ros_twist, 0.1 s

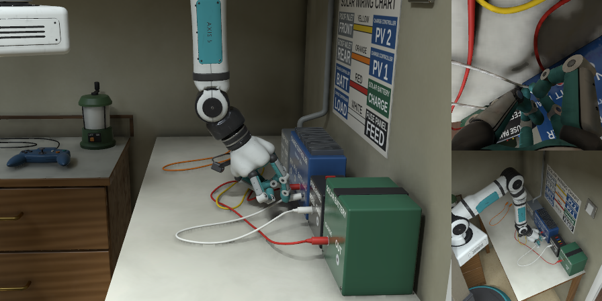R 573 -158 43, 52 -25 -82, 74 -34 58, 19, tips 0 28 100, 26 -8 108, 8 9 148, -9 9 148, -25 -8 109. Base. Camera -28 -1052 456, 45 85 -28, 89 -46 0

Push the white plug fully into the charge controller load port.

twist: {linear: {x: 0.000, y: 0.000, z: 0.000}, angular: {x: 0.00, y: 0.00, z: 0.00}}
gripper: {position: 0.004}
thumb: {thumb_x: 0.000, thumb_y: 0.000, thumb_z: 0.000}
index: {index_x: 0.000, index_y: 0.000, index_z: 0.000}
middle: {middle_x: 0.013, middle_y: 0.038, middle_z: 0.017}
ring: {ring_x: -0.007, ring_y: 0.037, ring_z: 0.011}
little: {little_x: 0.000, little_y: 0.000, little_z: 0.000}
cmd_vel: {linear: {x: 0.000, y: 0.000}, angular: {z: 0.00}}
